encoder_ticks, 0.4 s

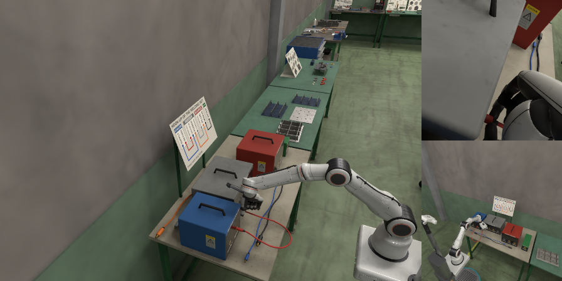R joints -9 48 70 -48 73 96, 775 29 61, 13 22 -97, -2 -97 -23, 0, tips 25 52 153, 26 81 156, 10 62 94, -14 58 84, -30 58 75. Torso joints 559. Base. Camera 353 1220 1318, 39 -76 -52, -89 -45 -3
1948,2599,2848,1497,2882,3142,0,25,52,153,26,81,156,10,62,94,-14,58,84,-30,58,75,559,0,0,2048

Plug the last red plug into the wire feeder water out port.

1947,2614,2824,1491,2894,3139,0,28,71,144,30,61,145,10,64,89,-15,60,79,-30,59,72,559,0,0,2048
